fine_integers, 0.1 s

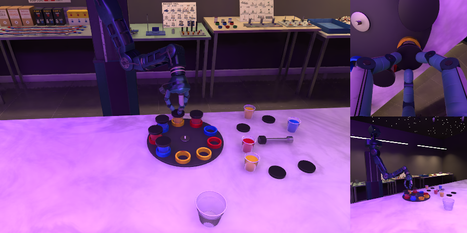R 408 300 88, 0 -1 -100, -99 -11 0, 30, tips 0 -23 153, 21 12 153, -20 12 153. Base. Camera 1371 156 671, -83 11 -54, 13 99 0
40766,30015,8809,23349,-20953,132,3043,0,-2324,15261,2053,1186,15282,-2044,1180,15283,0,0,0

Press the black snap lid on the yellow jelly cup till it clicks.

40743,29895,7645,23401,-20988,51,3021,0,-2338,15283,2026,1212,15286,-2016,1206,15288,16,0,0
